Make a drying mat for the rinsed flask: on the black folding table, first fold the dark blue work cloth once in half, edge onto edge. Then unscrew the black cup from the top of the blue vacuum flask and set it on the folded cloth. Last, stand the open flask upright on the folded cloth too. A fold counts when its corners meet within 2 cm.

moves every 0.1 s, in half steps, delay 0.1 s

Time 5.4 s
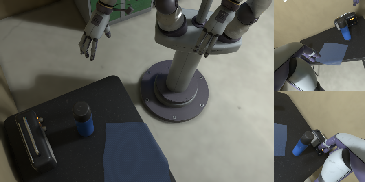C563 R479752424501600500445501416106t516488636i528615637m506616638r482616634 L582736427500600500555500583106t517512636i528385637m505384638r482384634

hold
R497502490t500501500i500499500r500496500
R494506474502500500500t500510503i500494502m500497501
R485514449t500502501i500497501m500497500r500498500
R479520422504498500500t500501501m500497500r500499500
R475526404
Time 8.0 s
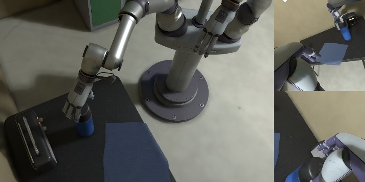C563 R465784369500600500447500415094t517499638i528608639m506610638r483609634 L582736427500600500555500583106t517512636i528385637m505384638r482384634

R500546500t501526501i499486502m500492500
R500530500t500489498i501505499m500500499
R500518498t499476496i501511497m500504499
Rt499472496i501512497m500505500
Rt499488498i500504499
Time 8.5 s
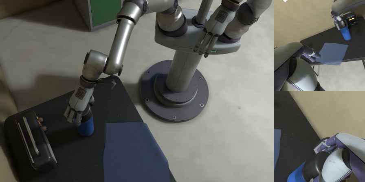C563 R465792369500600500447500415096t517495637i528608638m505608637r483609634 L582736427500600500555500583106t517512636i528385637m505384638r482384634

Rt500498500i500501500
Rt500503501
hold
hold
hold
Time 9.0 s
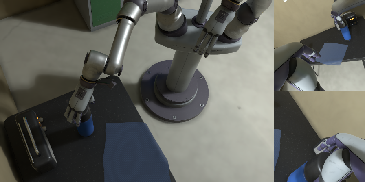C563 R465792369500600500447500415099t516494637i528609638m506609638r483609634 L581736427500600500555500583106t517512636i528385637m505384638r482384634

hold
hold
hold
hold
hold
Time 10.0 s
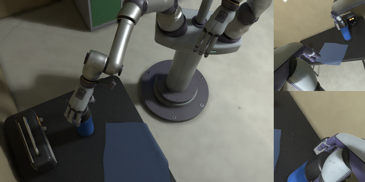C563 R465792369500600500447500415099t516494637i528609638m505609638r483609634 L581736427500600500555500583106t517512636i528385637m506384638r482384634

hold
hold
hold
Rt500502500i500497500m500496500r500496500
Rt500504500i500496500m500495500r500495500
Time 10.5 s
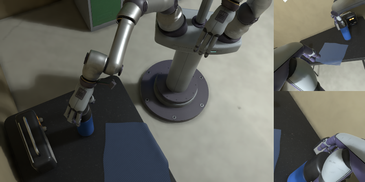C563 R465792369500600500447500415098t517494637i528608638m506608638r483609634 L581736427500600500555500583106t517512636i528385637m506384638r482384634

hold
Rt500503500i500496500m500495500r500495500
Rt500503500i500496500m500495500r500495500
Rm500495500r500495500
Rt500502500i500497500m500495500r500495500
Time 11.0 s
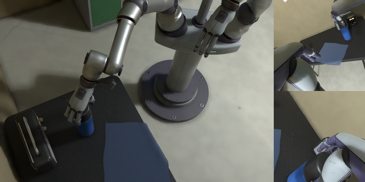C563 R465792369500600500447500415085t517500637i527602638m505600638r484601634 L581736427500600500555500583106t517512636i528385637m506384638r482384634

Rt500502500i500497500m500495500r500495500
Ri500496500m500495500r500495500
Rt500502500m500495500r500495500
Ri500497500m500500499r500495500
Rt500502500i500497500m500501500r500495500
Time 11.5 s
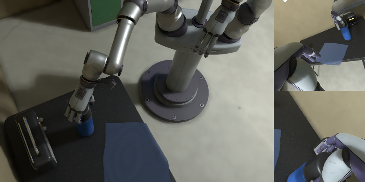C563 R465792369500600500447500415077t517503637i527597638m506595638r484593634 L581736427500600500555500583106t517512636i528385637m506384638r482384634

Ri500496500m500502500r500495500
Rt500502499r500495500
Ri500496500r500500499
Rt500503500i500496500r500501500
Rt500505500i500496500r500502500
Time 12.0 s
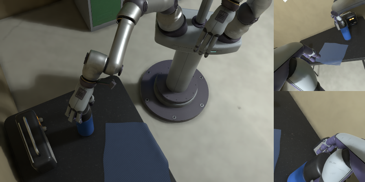C563 R465792369500600500447500415072t517506637i526592638m506597638r485591633 L581736427500600500555500583106t517512636i528385637m506384638r482384634

Rt500506500i500496500
Ri500495500
Rt500505500
Rt500502500i500499500m500499500
Rt501518499i499491499m500494500r500498500
Rt502533495i499482497m500490499r500495500
Rt503541490i498476495m500487498r500493499
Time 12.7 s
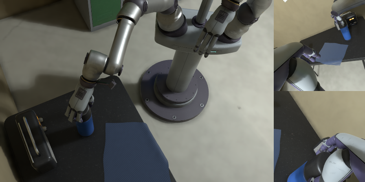C563 R465792369500600500447500415061t517514637i526588638m506595638r485591634 L581736427500600500555500583106t517512636i528385637m505384638r482384634

Rt502539490i498476495
Rt502540489i498474494m500485497
Rr501493499
Rm500485497
hold
R500498500
R500492500
R498480502
R492464505
R481454514498504500500
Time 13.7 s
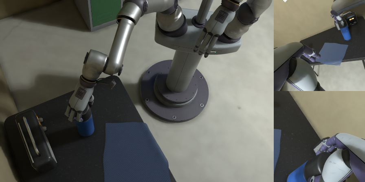C563 R465790369500600500447501415060t517514637i526587638m505594638r485590633 L581736427500600500555500583106t517512636i528385637m505384638r482384634

R458466528498508500500
R437482540500512502500
R430492547502514502500
R428494549500514500500
R426498549500514500500
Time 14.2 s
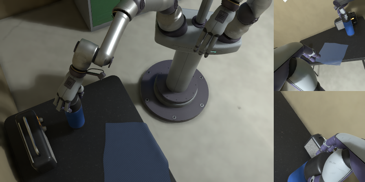C563 R451784378500600500439500421060t517514637i526587638m506594638r485590633 L581736427499600500555500583106t517512636i528385637m506384638r482384634

R430498547500514502500
R432498544500512502500
R434502542500512500500
R453516532502510500500
R472524521500506502500
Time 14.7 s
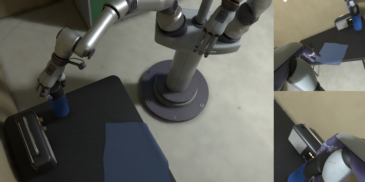C563 R432785391500600500430500429060t517514637i526587638m506594638r485590633 L581736427499600500555501583106t517512636i528385637m505384638r482384634

R489526507
R496522502
R500516498t501541489i498475495
R500510500
R502506500
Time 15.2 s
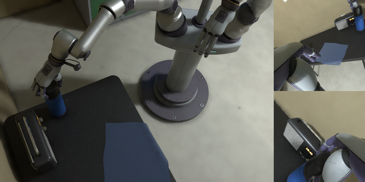C563 R429791392500600500429500430060t517514637i526587638m506594638r485590633 L581736427500600500555500583106t517512636i528385637m505384638r482384634

R500502500
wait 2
Rt501528495i499484498m500491499r500496500
Rt500507500i500496500m500498500r500499500
Rt500499500i500501500m500501500r500501500
Rt500499500i500501500m500501500r500501500
Rt500499500i500502500m500502500r500502500
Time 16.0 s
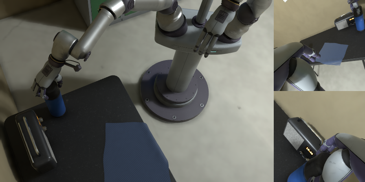C563 R429792392499600500429499430064t517512637i526588638m505595638r485591634 L582736427500600500555500583106t517512636i528385637m505384638r482384634

Rt500498500i500502500m500502500r500503500
Rt500492500i501506500m500507500r499507500
Rt500488500i501513500m500512500r499512500
Rt500486500i502519499m500515500r499515500
Rt500486499i502521498m500513500r499513500
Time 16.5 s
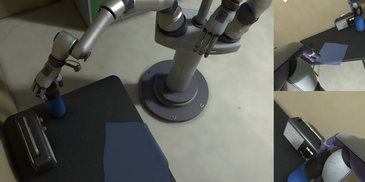C563 R429792392499600500429500430083t517503637i527599638m506605638r484601634 L581736427500600500555500583106t517512636i528385637m506384638r482384634

Ri501511500r499509500
Ri500503501r500504500
Rt500498500i500497501m500500499
Rm500498500
Rm500497500
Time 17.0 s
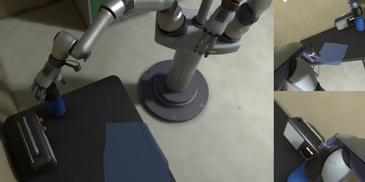C563 R429792392499600500429500430106t517491636i528612638m506615638r483612634 L581736427500600500555500583106t517512636i528385637m506384638r482384634

Rm500497500
Rm500498500
Rt500501500
R500492500t500507500i499494500m500494500r501494500
R500482500500500498500t500513500i499488500m500489500r501488500
R502464502t500512500i499489500m500488500r501488500
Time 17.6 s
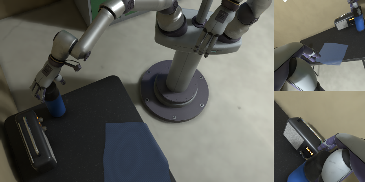C563 R429790392500600500429500430092t517497637i527605638m505607638r483607634 L582736427500600500555500583106t517512636i528385637m505384638r482384634

R504448504t500511500i499490500m500488500r501488500
R508438503498498500500t500512500i499489500m500493500r501488500
R516442501494494497500t500514500i499489500m500502500r501488500
R536454495483486491500t500511500i499490500r501489500
R557470483469478487500t500502500i500499500m500497500r500497500
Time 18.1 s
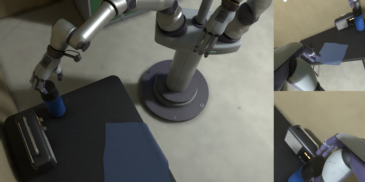C563 R434776392503600493433497426062t517516637i526589638m505600638r485588634 L581736427500600500555500583106t517512636i528385637m506384638r482384634

R574484477458476484500t501513498i500493499m500488499r500499500
R582494478456480484500t500502500i500496500m500495500r500498500
R585504484459490488500m500494500
R579518487465498493500i500499500m500495501
R575532487474504496500m500495500
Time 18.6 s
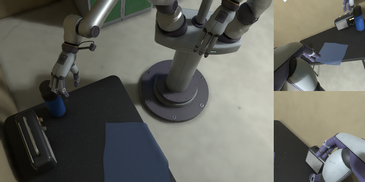C563 R456775385516590459442475423050t517520637i525583638m505590638r485585634 L582736427500600500555500583106t517512636i528385637m506384638r482384634

R569542488480506502500m500495500
R567550486482506506500t500506499i500496499m500498499
R566556480485506507500t501517497i499490499m500495499
R566558474487508509500t500502500i500499500m500499500
R568558470485508511500t499494501i500504501m500498501
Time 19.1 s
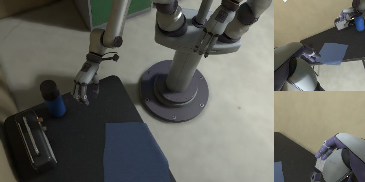C563 R474788380508583444439460432034t517530635i525577637m505584637r485585634 L581736427500600500555500583106t517512636i528385637m505384638r482384634

R565560466485512511500m500500501
R563560464487516509500
R559560467491524511500t500498500i500501500
R558564471493530515500
R558564475498536518500
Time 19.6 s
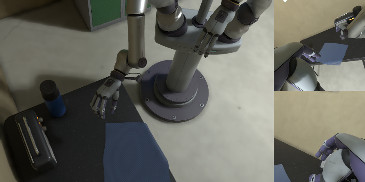C563 R490805371487576437433446449047t516520637i525583638m505584638r485585634 L582736427500600500555500583106t517512636i528385637m506384638r482384634

R558564481504542522500
R559562489508546525500
R560560495512548525500
R560558499516550523500
R560560503518550520500
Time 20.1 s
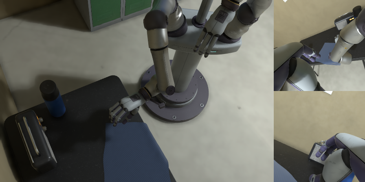C563 R505821370447574458430434473048t516520637i525583638m506584638r485585634 L581736427500600500555500583106t517512636i528385637m505384638r482384634

R553560503516548517500
R538560501515546511500
R524556498511536505500
R508546497506522503500
R498536498502510502500
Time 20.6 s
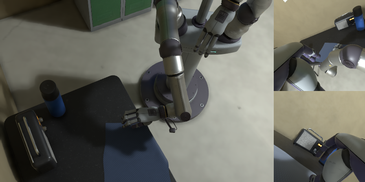C563 R513837372430571490430429490048t516520637i525583638m506584638r485585634 L582736427500600500555501583106t517512636i528385637m505384638r482384634

R498528498
R498520498500500500500
R500514498
hold
R500502500
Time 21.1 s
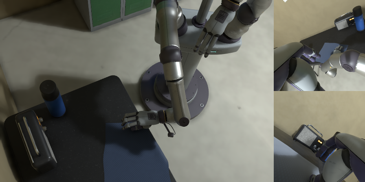C563 R513842372430571491430429491047t516520637i525583638m506584638r485585634 L582736427500600500555500583106t517512636i528385637m506384638r482384634

hold
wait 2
R500504500
R500508500t501499500
R500508500t501498500
R498506500t500496500
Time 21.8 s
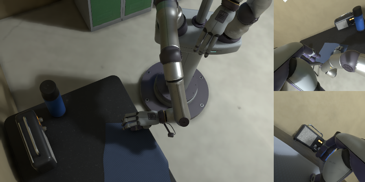C563 R513842372430571491430429491045t517523636i525583638m506584638r485585634 L582736427500600500555500583106t517512636i528385637m505384638r482384634

Rt500495501
Rt500494501
Rt500493501
hold
Rt500492501
Rt500491501
R494504505 L493510493500504500500t500495501i499505501m500506500r501506500
R487504511t500490501 L482528478498512498500t500489501i499511501m500511500r501511500
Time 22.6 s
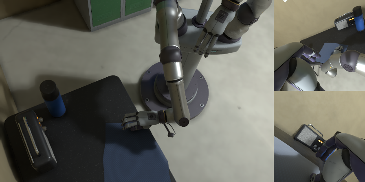C563 R513842372430571491430429491045t517522637i525583638m505584638r485585634 L581736427499600500556501583106t517512636i528385637m506384638r482384634

R476506520 L470548461494518499500t500489501i499513501m500512500r501512500
R463506533500498500500t499491500 L463562445492524499500t500488500i499511500m500512500r501512500
R454506542t498491500 L460570437492526499500t500489500i499510500m500512500r501512500
R450508545502498500500 L462570433490524503500t500489500i499509500m500512500r501512500
R450508545t497491500 L462570433488522505500t500488500i499510500m500512500r501512500
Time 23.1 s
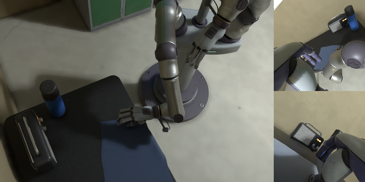C563 R504842379430571489430429491048t518519637i525583638m505584638r485585634 L572751413500600494571504570075t517495637i527403639m505403638r484403634

R450508547502498502500 L458572440489520507500t500489500i499509500m500512500r501511500
R450508547502498502500t496491500 L455576446491516509500t500491500i499510500m500505500r500505500
R450508545502498500500 L451580452493514509500t500498500i500504500m500504500r500504500
R448510545502498500500 L446582459493512511500t500498500i500504500r500502500
R450510547 L445582465495510512500i500503499m500503499
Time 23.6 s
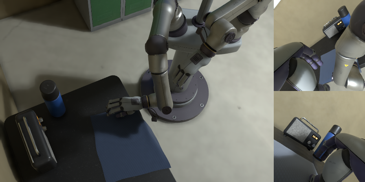C563 R491842391431571488430430489047t517520636i525583638m505584638r485585634 L560771398492599486581514557051t517483637i526415639m506415638r485414634

R450508547502498502500t497490501 L445584465497510514500t500492499i499507499m500504499
R450508547 L446582463498508518500t500499500i500501500m500501500
R450510547502498500500 L450580458496504520500
R448510547502498500500 L450580454496504522500i500497500
R448510547502498500500t496489501 L449580452494502525500m500499500
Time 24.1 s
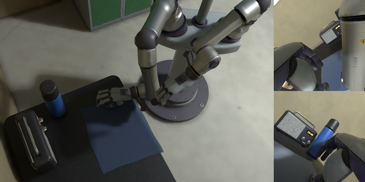C563 R478842403431571486430430487047t517521637i525583638m506584638r485585634 L545794388476596484582528550046t517480637i525418638m506417638r485415634

R450510547 L451580452494502527500
R452510547502498502500 L454580454491502529500
R452510545t497488500 L456580456489502529500
R455512540502498500500t497487500 L456578462485504530500
R468512529 L459574468480506528500
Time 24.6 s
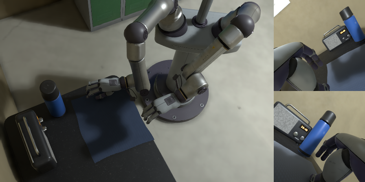C563 R466842414431571485431429486046t516521637i525583638m506584638r485585634 L531815375453586478573551545048t517481637i525417638m505416638r485415634

R480510520 L464568475478506526500
Rt497486500 L472556484480504522500
L483538491485502513500
Rt497486500 L492516499
Rt497485500 L498502500498500502500
